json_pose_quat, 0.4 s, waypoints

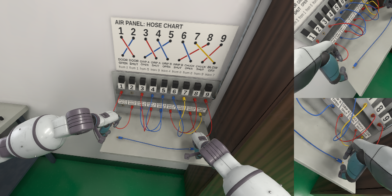R 774 -172 30, 16 -11 -98, 91 41 11, 12, tips 24 36 133, 26 81 136, 8 54 93. L 600 262 113, 13 14 -98, -99 5 -12, 13, tips 24 -35 133, 26 -81 135, 9 -55 92. Base. Camera 276 -102 708, 70 35 -63, 48 -88 4
{"right": {"position": [0.774, -0.172, 0.030], "rotation": [0.097, 0.543, 0.834, 0.000], "gripper": 0.012, "thumb": [0.024, 0.036, 0.133], "index": [0.026, 0.081, 0.136], "middle": [0.008, 0.054, 0.093]}, "left": {"position": [0.600, 0.262, 0.113], "rotation": [0.096, -0.688, 0.719, 0.008], "gripper": 0.013, "thumb": [0.024, -0.035, 0.133], "index": [0.026, -0.081, 0.135], "middle": [0.009, -0.055, 0.092]}, "base": [0.000, 0.000, 0.000]}

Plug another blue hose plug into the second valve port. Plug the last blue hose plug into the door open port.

{"right": {"gripper": 0.011, "index": [0.026, 0.082, 0.136]}, "left": {"position": [0.588, 0.235, 0.050], "rotation": [0.091, -0.825, 0.557, 0.038], "gripper": 0.012, "thumb": [0.024, -0.034, 0.133], "index": [0.025, -0.081, 0.135]}}
